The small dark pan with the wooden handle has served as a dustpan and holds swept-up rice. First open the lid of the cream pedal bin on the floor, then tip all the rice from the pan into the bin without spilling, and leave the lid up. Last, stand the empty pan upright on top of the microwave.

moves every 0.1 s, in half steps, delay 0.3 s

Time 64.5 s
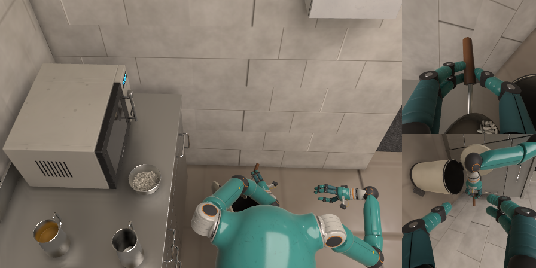C552 R640924483413543524459410511059t500461646i512538647m488538647e676908396 L567956533471521593521597485011t500516646i512487646m488489646e536886475

L503498497502500507500
L502498499502500507500
L502498499502500507500
L502498499502500507500
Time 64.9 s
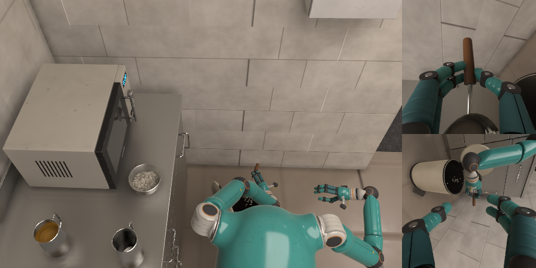C552 R640924483413543524459410511059t500461646i512538647m488538647e676908396 L567956533469517594516598488011t500516645i512487646m488489646e538888473

L502498499502500507500
L502496499502500507500
L502496499502500507500
L502496499502500507500
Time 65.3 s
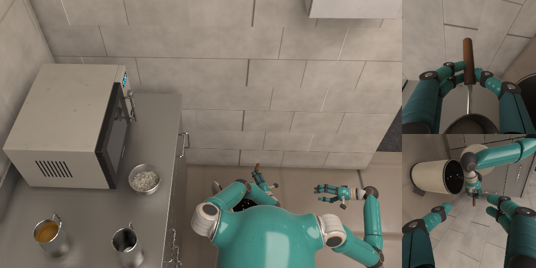C552 R640924483413543524459410511059t500461646i512538647m488538647e676908396 L567955532469513594511599490011t500516645i512487646m488489646e540889471

L502494501502500507500
L502494501502500507500
L502496499502500507500
L501496498502500507500
